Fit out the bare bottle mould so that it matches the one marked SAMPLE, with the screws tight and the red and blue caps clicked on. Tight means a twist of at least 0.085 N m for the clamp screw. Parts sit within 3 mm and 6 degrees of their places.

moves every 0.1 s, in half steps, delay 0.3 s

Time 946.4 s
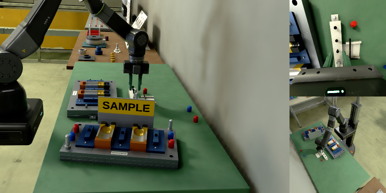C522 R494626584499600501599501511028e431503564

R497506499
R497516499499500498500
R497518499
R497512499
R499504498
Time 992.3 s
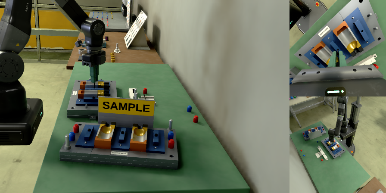C522 R450616577501600501546499589009e398484551

R499508498
hold
hold
hold
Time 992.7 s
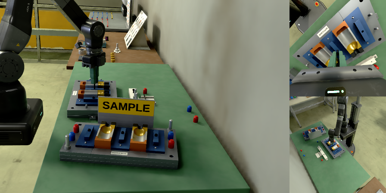C522 R450618577501600501546498589009e400485552

R499506498
R499514498
R499516498
R499514498499500503500
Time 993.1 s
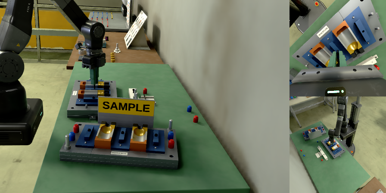C522 R450619577501600501546498589009e400485552

R498512497
R499510498498500501500
R499506498498500501500
R499504498
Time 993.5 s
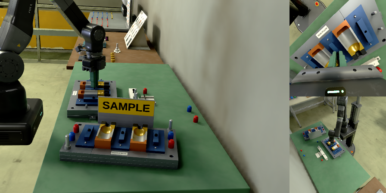C522 R450622577499600501546499589009e402486555

hold
hold
R499502498500548500500
R499502498500598500500
R499502498500618500500
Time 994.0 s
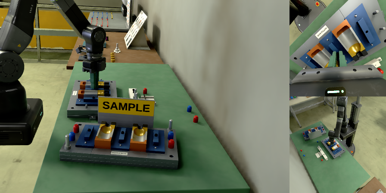C522 R450623577499600500546500589009e404487556

R499504498500620500500
R499504498500620500500
R499504498500620500500
R500504500500620500500
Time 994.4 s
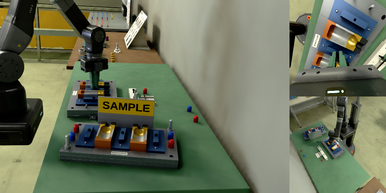C522 R450623577499600501586500550009e404487556

R499504498500620500500
R499504498500620500500
R502504499500620500500
R502504499500618500500
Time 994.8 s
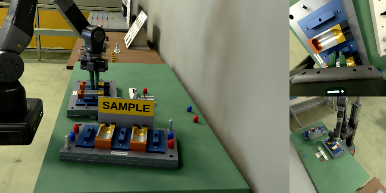C522 R450623577500600501594500465009e404487556

R502504499502618499500
R500504500502620499500
R500504500500620500500
R500504500500620500500
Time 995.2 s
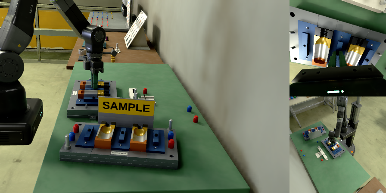C522 R449623577501600500533500406009e404487556

R500504500502620499500
R500504500502620499500
R500504500500620500500
R499504498500620500500
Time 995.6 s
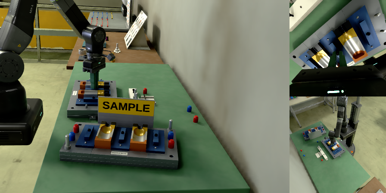C522 R449623577501600500449500414009e404487556

R499504498500620500500
R499504498500620500500
R499504498500612500514
R499504498500572500507
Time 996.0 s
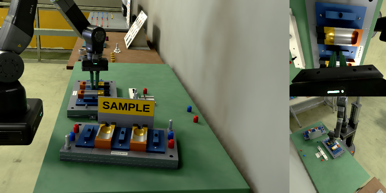C522 R449623578501600499401501485009e404487556

R499504498500528500500
hold
hold
hold
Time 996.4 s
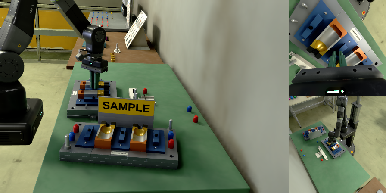C522 R450623578500600499417500555009e404487556

R499498498500492500500
R499498498500450500500
R499498498502406499500
R499498498502386499500
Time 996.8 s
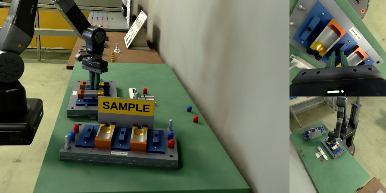C522 R450624578500600499418500557016e404488557

R499496498500382500500
R500498500500382500500
R500498500500382500500
R499498498500380500500
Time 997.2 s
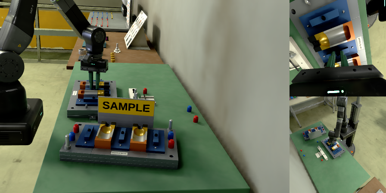C522 R449624578501600499400501493016e404487556

R497498499500380500500
R497498499500382500500
R499500498500382500500
R499500498500380500500
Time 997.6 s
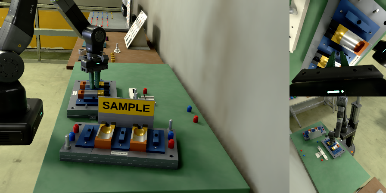C522 R449623577501600500434501425016e404487556

R499500498500380500500
R499498498500382500500
R499498498500382500500
R499498498500380500500
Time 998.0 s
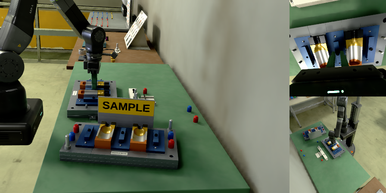C522 R449623577501600501516501401016e404487556

R499500498500380500500
R499500498500382500500
R499500498500382500500
R499498498500380500500
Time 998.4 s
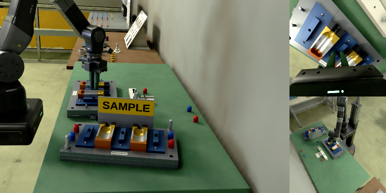C522 R449623577500600501586501450016e404487556

R499498498502380499500
R500498500502382499500
R501500497499382498500
R501500497499380498500
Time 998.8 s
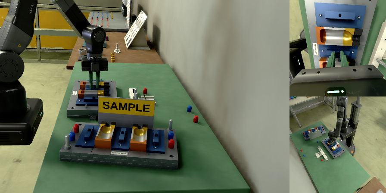C522 R450623577499600500589501545016e404487556

R499500498500380500500
R499500498500382500500
R499500498500390500500
R497500499500430500500
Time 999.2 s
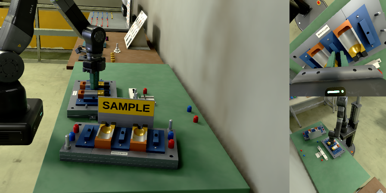C522 R450623577499600500532501595016e404487556

R499498498500474500500
R499498498
hold
R500500500500500500484
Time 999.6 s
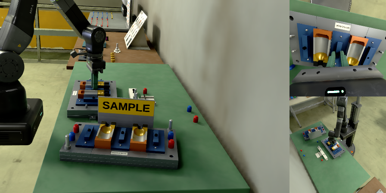C522 R450623578500600499461501592016e404487556

hold
hold
hold
R499498498500510500500
R499500498500550500500
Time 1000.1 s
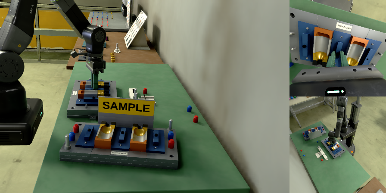C522 R450623578500600499459501591012e404487556

R499500498502592499500
R499500498502614499500
R499498498500618500500
R499498498500620500500
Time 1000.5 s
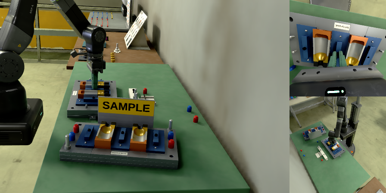C522 R450623578499600499473501596008e404487556

R499498498500620500500
R499498498500618500500
R497498499500618500500
R499498498500618500500
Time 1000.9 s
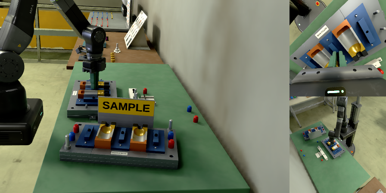C522 R450624577499600500556500583008e404487556

R499498498500618500500
R499498498502620499500
R499498498502620499500
R499498498500618500500
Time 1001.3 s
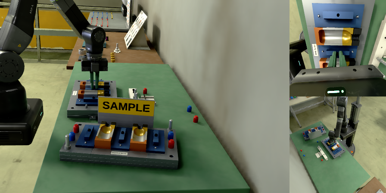C522 R450624577500600500599500510008e404487556

R499498498500618500500
R499498498500620500500
R499498498500620500500
R499498498502618499500
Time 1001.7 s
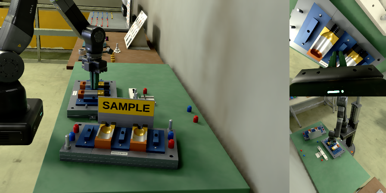C522 R449624577500600501571500430008e404487556

R501498497502618499500
R501500497500618500500
R501500497500620500500
R499500498500620500500
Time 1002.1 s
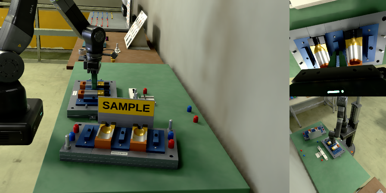C522 R449624577501600500491500400008e404487556

R499500498500618500500
R499500498500618500500
R499500498500620500500
R499500498500620500500
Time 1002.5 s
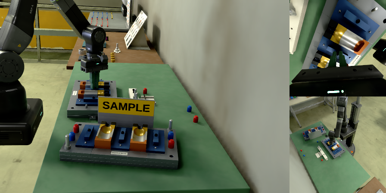C522 R449624578501600500417500444008e404487556

R499498498500610500515
R499498498500570500508
hold
hold
